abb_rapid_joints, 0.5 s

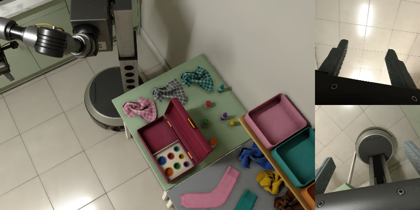R joints 149 -12 -146 74 -27 72 -171, 540 -17 535, 0 0 -100, 0 -100 0, 110. L joints -6 147 22 106 -76 56 -30, 391 418 560, 0 0 -100, -37 93 0, 60. Torso joints 795. Base. Camera -162 1137 1753, -6 -40 -91, -100 8 3
T_ROB_R: MoveAbsJ [149.1,-11.8,-145.8,74.3,-27.4,71.8,-171.1], vmax, fine, tool0;
T_ROB_R: g_MoveTo 110.0;
T_ROB_L: MoveAbsJ [-6.4,146.7,21.6,106.0,-75.9,55.7,-30.0], vmax, fine, tool0;
T_ROB_L: g_MoveTo 60.4;
Set_torso [795.3];
Set_base [0.0,0.0,0.0];

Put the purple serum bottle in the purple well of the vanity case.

T_ROB_L: MoveAbsJ [-6.5,146.7,21.5,106.0,-75.8,55.7,-46.4], vmax, fine, tool0;
